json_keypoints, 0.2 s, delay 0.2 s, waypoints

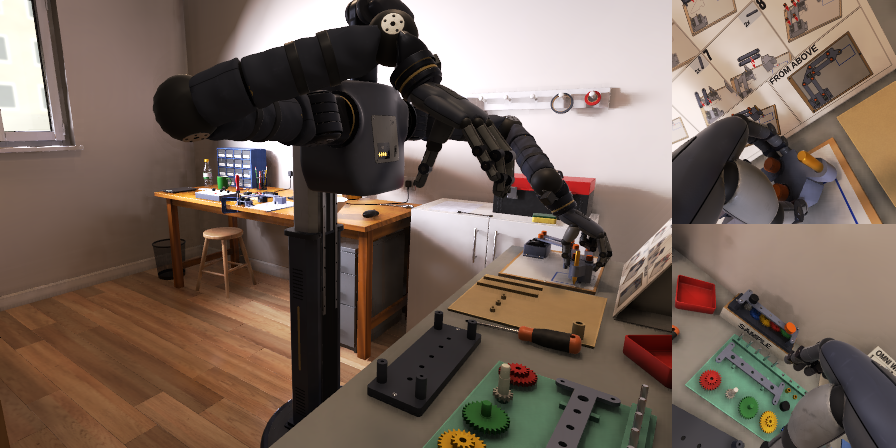R 447 -376 314, 0 0 -100, 100 0 0, 96, tips 15 -12 123, 21 106 124, 4 106 125, -13 107 122, -28 104 102. L 561 231 58, 0 1 -100, -100 -5 0, 44, tips 15 -16 124, 24 -75 125, 6 -75 125, -10 -42 56, -22 -42 51. Base. Camera 646 -942 388, -57 79 -22, 81 59 0
{"right": {"points": [447.4, -376.4, 434.3, 389.4, -376.3, 314.3, 505.4, -376.3, 314.3], "thumb": [15.0, -12.0, 123.1], "index": [21.1, 105.7, 124.2], "middle": [4.0, 106.2, 125.3], "ring": [-12.5, 106.7, 121.6], "little": [-28.1, 104.4, 102.2]}, "left": {"points": [561.7, 230.0, 177.6, 529.3, 229.1, 57.6, 593.5, 232.3, 57.5], "thumb": [15.4, -15.9, 124.4], "index": [23.8, -75.0, 125.3], "middle": [6.0, -75.4, 125.5], "ring": [-9.7, -42.3, 55.8], "little": [-21.9, -41.9, 50.6]}, "base": [0.0, 0.0, 0.000]}

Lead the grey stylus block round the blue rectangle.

{"right": {"points": [447.0, -376.9, 434.3, 389.1, -376.9, 314.3, 505.1, -377.0, 314.3], "thumb": [14.9, -11.9, 123.1]}, "left": {"points": [556.3, 231.0, 177.6, 530.8, 230.4, 57.7, 580.9, 232.9, 57.5], "thumb": [17.1, -38.4, 119.4], "index": [22.8, -63.9, 123.0], "middle": [5.7, -63.6, 122.4], "ring": [-9.8, -41.7, 56.4], "little": [-21.1, -40.6, 51.7]}, "base": [0.0, 0.0, 0.001]}
